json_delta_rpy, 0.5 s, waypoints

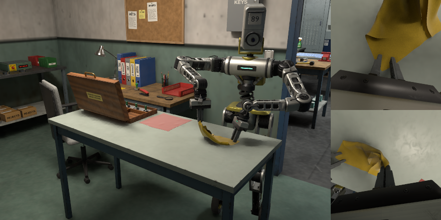R 503 -152 127, 0 0 -100, 57 -82 0, 2. L 430 30 16, 18 -25 -95, -82 -57 0, 22. Base. Camera 1953 414 680, -84 -45 -30, -47 88 -1

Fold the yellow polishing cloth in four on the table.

{"right": {"position": {"x": 1.6, "y": 2.9, "z": -1.2}, "rotation": {"roll": 0.1, "pitch": 0.1, "yaw": -0.1}, "grip": 0.01}, "left": {"position": {"x": -1.4, "y": 6.5, "z": -5.0}, "rotation": {"roll": 0.6, "pitch": 0.4, "yaw": 0.0}}}
